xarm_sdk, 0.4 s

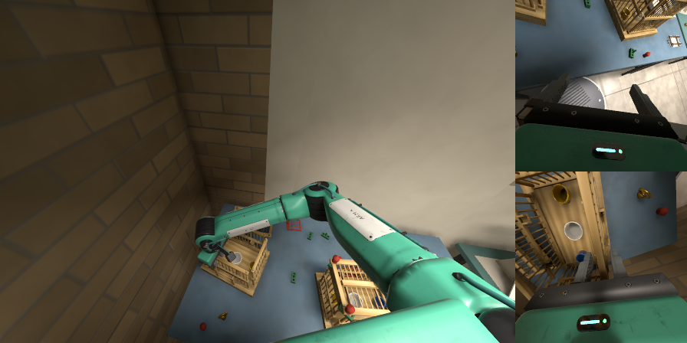R 455 89 185, 1 -2 -100, -82 57 -2, 31. L 114 16 168, 30 -66 -69, -70 -64 32, 110. Base. Head -10 40. Camera 137 -13 891, 75 -13 -65, -17 -98 0
right.set_servo_cartesian([455.2, 89.4, 184.8, -179.0, -0.5, -124.4])
right.set_gripper_position(241)
left.set_servo_cartesian([113.9, 16.1, 167.6, 154.9, -40.8, -30.4])
left.set_gripper_position(850)
base.move(0.0, 0.0, 0.0)
head.move(-10.1, 40.1)

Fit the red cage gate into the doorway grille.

right.set_servo_cartesian([454.9, 89.4, 198.5, -179.0, -0.5, -124.4])
right.set_gripper_position(250)
left.set_servo_cartesian([113.8, 16.2, 167.6, 154.9, -40.8, -30.4])
